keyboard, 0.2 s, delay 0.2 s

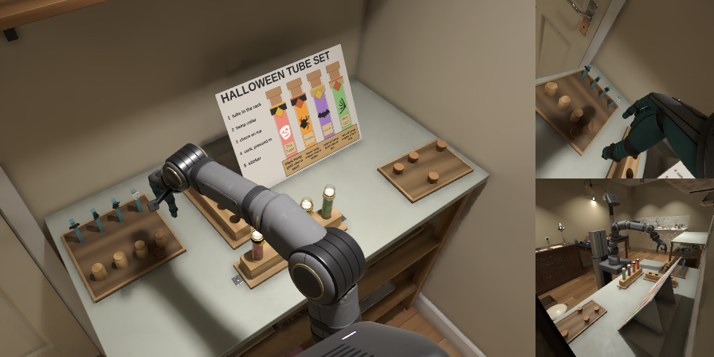R -224 761 621, -3 100 -3, -64 0 77, 37, tips 13 4 105, 13 70 106, 5 37 63. Base. Camera 960, 0 74 67, 100 0 0

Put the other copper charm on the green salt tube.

> a7 f17 s2 e11 j1 x18 thumb 0 6 0 index 0 -2 0
